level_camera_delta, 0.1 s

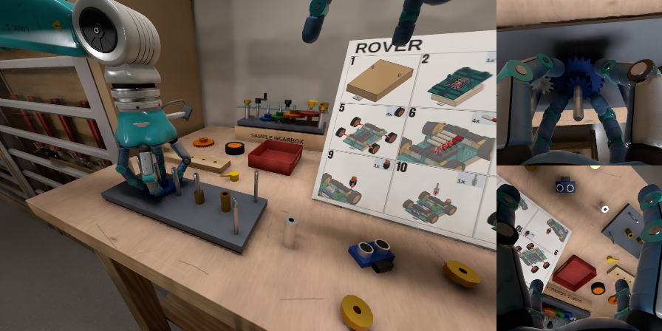R 120 -38 161, 0 100 0, -85 0 53, 126, tips 0 -73 123, 72 0 123, 0 72 123, -72 0 123. L -160 171 273, 0 100 -1, 96 0 29, 41, tips 0 28 123, 28 0 122, 0 -26 123, -26 0 121. Base. Head 32 27. Camera 208, 0 45 89, 100 0 0

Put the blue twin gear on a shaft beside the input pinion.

R500500500 L500500500500500500503t500501500i500500501m500499500r499500501 B500500500
